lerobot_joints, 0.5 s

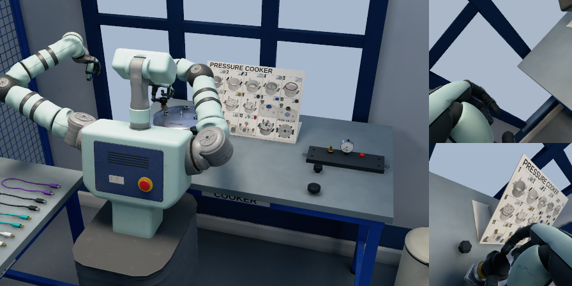R joints 130 10 -88 65 138 -132 172, 506 108 1031, 1 0 -100, 68 -73 1, 21, tips 14 17 91, 15 63 92, 5 38 52. L joints 90 110 -51 115 123 -88 60, 463 379 1116, 0 0 -100, -100 0 0, 18, tips 14 -18 91, 14 -60 92, 5 -37 63. Torso joints 181. Base. Camera -1154 -607 1924, 82 25 -52, 28 -96 -1
{"right_j1.pos": 129.7, "right_j2.pos": 9.5, "right_j3.pos": -88.0, "right_j4.pos": 64.8, "right_j5.pos": 137.7, "right_j6.pos": -132.4, "right_j7.pos": 172.0, "right_grip.pos": 26, "right_thumb_x.pos": 14.3, "right_thumb_y.pos": 16.5, "right_thumb_z.pos": 90.9, "right_index_x.pos": 14.9, "right_index_y.pos": 63.2, "right_index_z.pos": 91.7, "right_middle_x.pos": 5.4, "right_middle_y.pos": 37.8, "right_middle_z.pos": 52.5, "left_j1.pos": 89.5, "left_j2.pos": 110.3, "left_j3.pos": -51.3, "left_j4.pos": 115.3, "left_j5.pos": 123.3, "left_j6.pos": -88.0, "left_j7.pos": 59.7, "left_grip.pos": 22, "left_thumb_x.pos": 13.9, "left_thumb_y.pos": -18.3, "left_thumb_z.pos": 90.6, "left_index_x.pos": 13.8, "left_index_y.pos": -60.0, "left_index_z.pos": 92.0, "left_middle_x.pos": 4.8, "left_middle_y.pos": -36.7, "left_middle_z.pos": 62.7, "t1.pos": 181.1, "forward.pos": 0.0, "left.pos": 0.0, "turn_left.pos": 0.0}

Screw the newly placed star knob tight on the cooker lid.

{"right_j1.pos": 116.1, "right_j2.pos": 22.8, "right_j3.pos": -72.0, "right_j4.pos": 88.6, "right_j5.pos": 104.9, "right_j6.pos": -113.9, "right_j7.pos": 127.8, "right_grip.pos": 30, "right_thumb_x.pos": 13.9, "right_thumb_y.pos": 14.5, "right_thumb_z.pos": 90.9, "right_index_x.pos": 14.3, "right_index_y.pos": 64.6, "right_index_z.pos": 91.6, "right_middle_x.pos": 5.4, "right_middle_y.pos": 36.3, "right_middle_z.pos": 57.5, "left_j1.pos": 89.6, "left_j2.pos": 110.3, "left_j3.pos": -51.2, "left_j4.pos": 115.1, "left_j5.pos": 123.5, "left_j6.pos": -88.1, "left_j7.pos": 59.6, "left_grip.pos": 22, "left_thumb_x.pos": 13.1, "left_thumb_y.pos": -18.0, "left_thumb_z.pos": 90.6, "left_index_x.pos": 13.6, "left_index_y.pos": -59.9, "left_index_z.pos": 92.0, "left_middle_x.pos": 4.8, "left_middle_y.pos": -36.5, "left_middle_z.pos": 62.3, "t1.pos": 180.1, "forward.pos": 0.1, "left.pos": 0.1, "turn_left.pos": 0.0}
